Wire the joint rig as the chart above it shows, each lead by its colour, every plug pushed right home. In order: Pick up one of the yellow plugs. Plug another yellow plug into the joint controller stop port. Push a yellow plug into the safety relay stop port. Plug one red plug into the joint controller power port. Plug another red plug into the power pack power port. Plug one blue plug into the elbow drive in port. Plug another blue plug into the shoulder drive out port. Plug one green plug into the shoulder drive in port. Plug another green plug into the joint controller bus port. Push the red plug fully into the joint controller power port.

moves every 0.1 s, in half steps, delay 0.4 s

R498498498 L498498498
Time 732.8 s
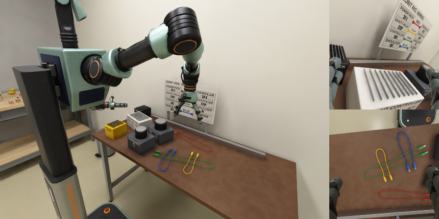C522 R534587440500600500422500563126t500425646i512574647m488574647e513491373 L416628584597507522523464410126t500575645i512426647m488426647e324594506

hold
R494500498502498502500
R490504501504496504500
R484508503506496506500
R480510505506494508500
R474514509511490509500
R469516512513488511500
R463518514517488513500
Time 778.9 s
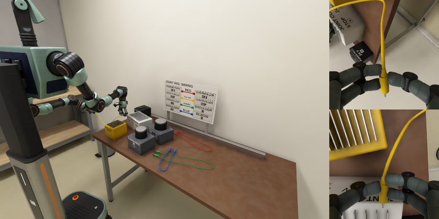C522 R412650570498600499430499571005t500488629i512509630m488510630e388593494 L348647585574557535433569527005t500512628i512490630m488489630e276605491

hold
hold
hold
hold
hold
hold
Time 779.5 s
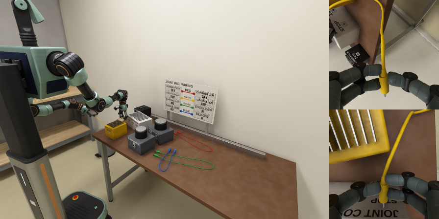C522 R412655569498600498430500571005t500488629i512509630m488510630e389592494 L348652585574557535433569527005t500512628i512490630m488489630e275605491

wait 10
R498506498
R498514498500498502500
R498520498
R500526498
R500532496
R502532498
R502526498
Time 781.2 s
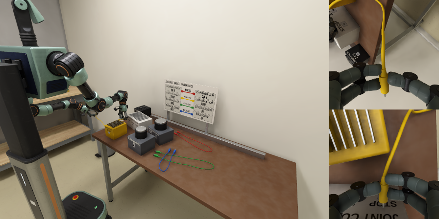C522 R412658569498600498429499571005t500488629i512509630m488510630e389592494 L348652585574557535433569527005t500512628i512490630m488489630e275605491

R500522498
R498514498
R500508498
hold
hold
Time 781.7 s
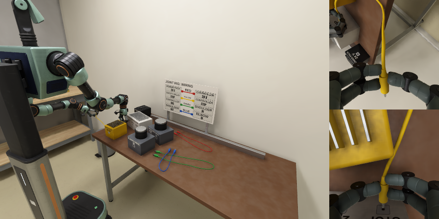C522 R412666569497600498429500571005t500488629i512509630m488510630e391591495 L348652585574557535433569527005t500512628i512490630m488489630e275605491

hold
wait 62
R504498504500502498500
R508498508
R508498508
R506498504
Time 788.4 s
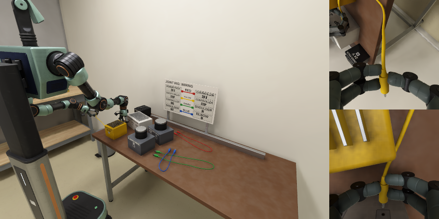C522 R412668569498600498429499571005t500488629i512509630m488510630e391591496 L348652585574557535433569527005t500512628i512490630m488489630e275605491

R506498502
R504498502
R504496502
R504496504
R506498504
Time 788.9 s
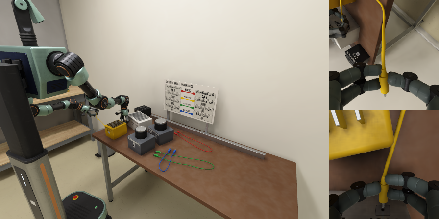C522 R414668571498600498430500571005t500488629i512509630m488510630e393589498 L348652585574557535433569527005t500512628i512490630m488489630e275605491

R506498504
R508498504
R508498506
R508496506
hold
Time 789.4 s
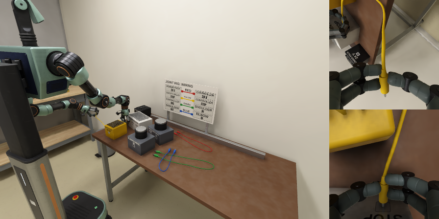C522 R415668572498600498430500571005t500488629i512509630m488510630e394588500 L348652585574557535433569527005t500512628i512490630m488489630e276605491

hold
hold
hold
hold
hold
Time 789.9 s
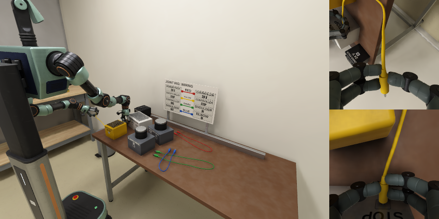C522 R416668573498600498430500572005t500488629i512509630m488510630e395587501 L348652585574557535433569527005t500512628i512490630m488489630e276605491

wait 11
R508498504
R510498505500498498500
R512496507
R515494509502498500500
R519494513
R519494513
R519492513t500516489i500486491m500485492
hold
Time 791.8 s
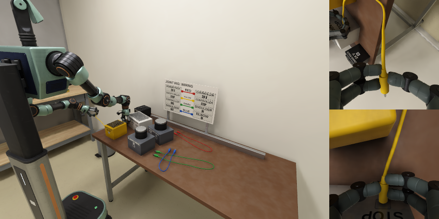C522 R416668573499600498429501571005t500488629i512509630m488510630e396586502 L348652585574557536433569527005t500512628i512490630m488489630e276605491

hold
hold
R508496504
R502498500
R498498494
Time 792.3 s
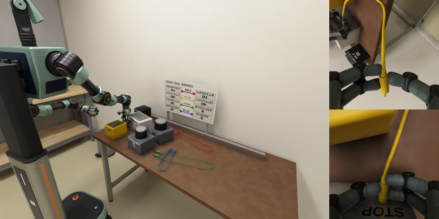C522 R417668574498600498429500571005t500488629i512509630m488510630e397584503 L348652585574557535433569527005t500512628i512490630m488489630e276605491

R493498490
L500498498
hold
hold
R496500496i500486492 L496496498504500502500
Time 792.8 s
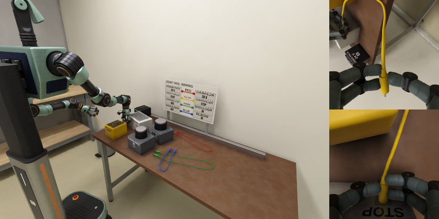C522 R417668574499600499429500571005t500488629i512509630m488510631e396586502 L349652585574557535433569527005t500512628i512490630m488489630e276605491

R498500498t500511493i500492495m500491494 L492496498506500504500
R500498498t500501499i500502499m500501498 L488498501508500506500
Rt500493501i500509500m500508499 L486498503510500507500
Rt500491502i500510500m500509500 L486498503513500509500
R498494498t500491502i500509501m500509501 L488498501513500509500
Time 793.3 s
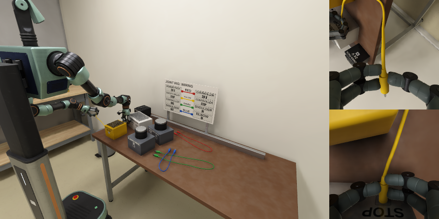C522 R417668574499600499429500571005t500488629i512509630m488510631e396586501 L348652585573557536433568529005t500512628i512490630m488489630e276605491

R498482494504500498500t500496500i500504501m500504501 L488498501512500507500
R497470488508500496500t500500499m500501500 L486498501512500507500
R499464482518498493500m500499500 L486498501510500507500
R503458482526498491500 L488498499510500507500
R509456476531498488500 L488498501510500507500
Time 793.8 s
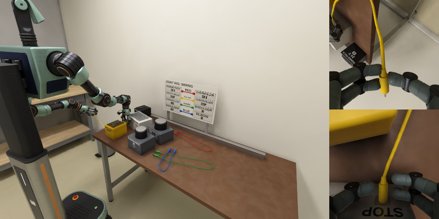C522 R417667574499600499429500571023t500479631i512519630m488519631e396586501 L345652586569559542428560535005t500512628i512490630m488489630e275605488

R515456471539498484500 L490498501510500507500
R520452461545496480500 L488498503510500507500
R526444453547496476500 L488500501511500509500
R531436444543496474500 L486502501511500509500
R537428436533496472500 L488504501512500507500
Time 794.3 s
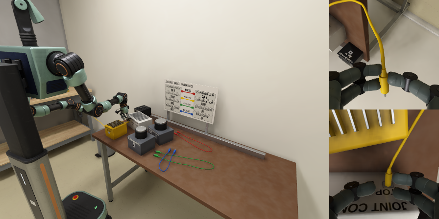C522 R419656569507597521428491568023t500480629i512519631m488519631e388597485 L341652587565559548424551541005t500512628i512490630m488489630e274605486

R542424432525496473500 L488506501513500509500
R546426429519496473500 L488506501511500509500
R546432427515496473500 L488506503508500508500
R544442430515496473500 L488510501508500508500
R535448440515498477500 L490510501508500506500
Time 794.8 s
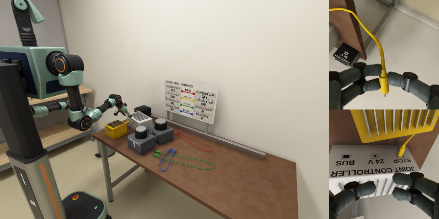C522 R426641557525581552423484561023t500480629i512519631m488519631e381605454 L338653588561558553421541546005t500512628i512490630m488489630e273605484

R522454461511498483500 L494508498
R511468481508500492500 L498506498502500502500
R502486494
L498500502
R498498500
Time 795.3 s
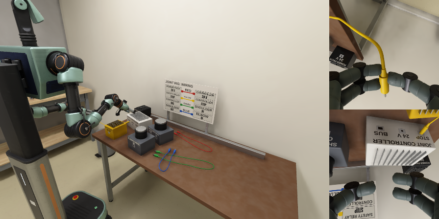C522 R438622538541564565418495556023t500480629i512519631m488519631e393601427 L335655589557557559419531549005t500512628i512490630m488489630e273604483

hold
hold
hold
hold
hold
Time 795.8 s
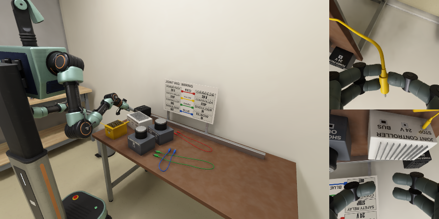C522 R439620537542561567418495557023t500480629i512519631m488519631e397599422 L335656589557557559418530549005t500512628i512490630m488489630e273604483

hold
B499496502
B496490506
B493483511
B490475516
B488469520
B486462524
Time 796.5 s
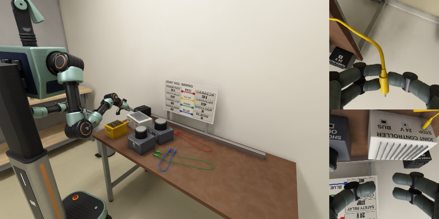C522 R439620537542561567418496556023t500480629i512519631m488519631e397599422 L335656589557557559418530549005t500512628i512490630m488489630e273604482

B484456527
B482451530
B480447533
B479443536
B478439539
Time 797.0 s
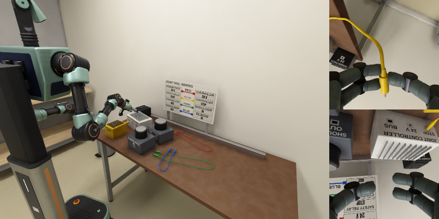C522 R445619534538561569414496551023t500480629i512519631m488519631e411599416 L338656578553557562415530544005t500512628i512490630m488489630e283604468

B478437540
B477435540
B476434541
B476434542
B476433542
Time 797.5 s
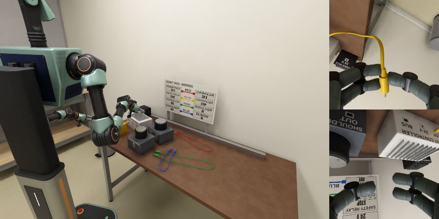C522 R458619529529561574408496539023t500480629i512519631m488519631e439599408 L346656559544557569410530532005t500512628i512490630m488489630e306604442

B477435541
B477436540
B479441537
B480444535
B481448533
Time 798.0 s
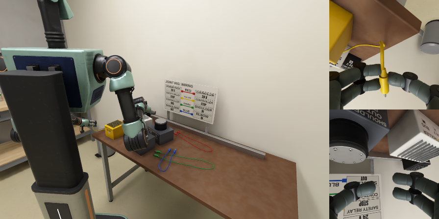C522 R475620525517561577403495524023t500480629i512519631m488519631e475599402 L360656537533557575406530518005t500512628i512490630m488489630e338604416

B483454529
B485459526
B487466522
B489472518
B491478514
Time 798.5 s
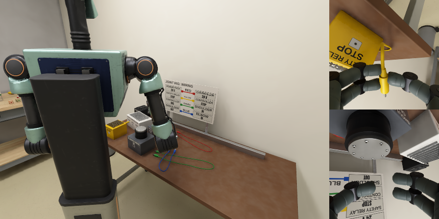C522 R491620524505561579401495511023t500480629i512519631m488519631e508599402 L375656519522557579405530505005t500512628i512490630m488489630e370604396

B494486509
B497494504
hold
hold
hold
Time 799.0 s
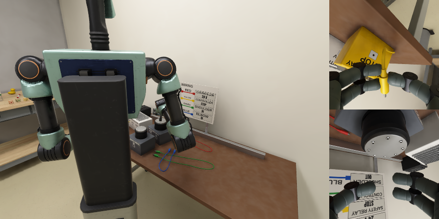C522 R499620524499561579400495503023t500480629i512519631m488519631e525599404 L384656510516557580405530497005t500512628i512490630m488489630e389604388

hold
hold
R480498501493504516500 L504498502491508511500
R454496508486510533500 L502502506477518519500
R435496515478514543500 L499506512467528526500
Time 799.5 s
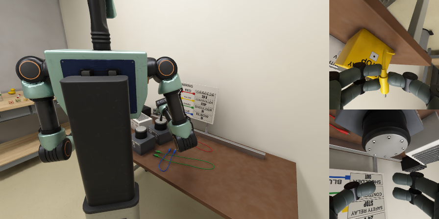C522 R499620524499561579400496502023t500480629i512519631m488519631e527599405 L384657510515557580405530496005t500512628i512490630m488489630e390604387

R421498518471518552500 L499508514462536530500
R415496518467520556500 L501510516458544530500
R417496516465520556500 L503514516455548526500
R419496514463522554500 L503516516455550522500
R421496514463522550500 L505518516455552518500
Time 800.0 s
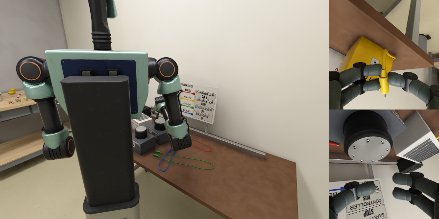C522 R491620526490567573404475510023t500480629i512519631m488519631e519603410 L385657511516570569402518505005t500512628i512490630m488489630e390605393

R421496516460522548500 L505520514461550512500
R419498516458522548500 L503518512466544506500
R419498516456522544500 L500520508474532503500
R419500516454522542500 L500518504484520503500
R419504516452522543500 L502510498492510500500
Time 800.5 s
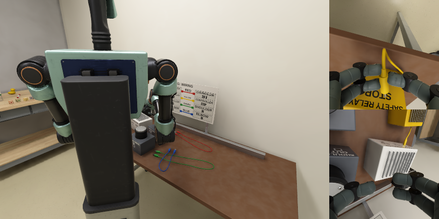C522 R470619530468577555428442539023t500480629i512519631m488519631e503605428 L385662514518593532409504541005t500512628i512490630m488489630e388602421

R423512514452522541500
R421522514450522537500 L500498498
R421530516450520535500 L500498498
R425540516452518533500
R433546514453516528500
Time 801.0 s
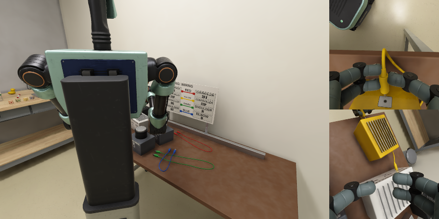C522 R444620536442575530471446579023t500480629i512519631m488519631e493602444 L386668517519598501426513566005t500512628i512490630m488489630e386595438

R444554511461512522500
R458558508471508516500
R478554503482506509500
R492544500492504504500
R498538498
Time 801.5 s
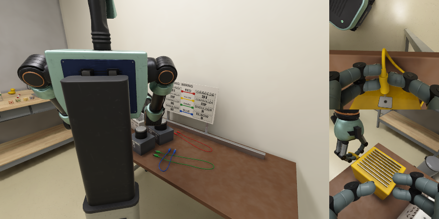C522 R423630540423563510499484599023t500480629i512519631m488519631e486596457 L386668517519598501426513566005t500512628i512490630m488489630e385595438

R500532498
R502526498
R502522498
R502520498
R502518496
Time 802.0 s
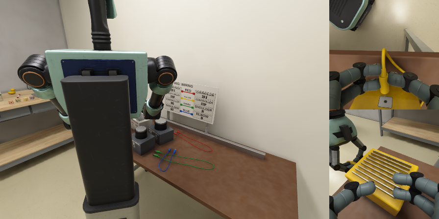C522 R416642542418557503504500600023t500480629i512519631m488519631e485591465 L386668516519598501426513566005t500512628i512490630m488489630e385595438

R502524494
R504530494m500502502
R506530492m500503504
Rm500504506
Rm500506507
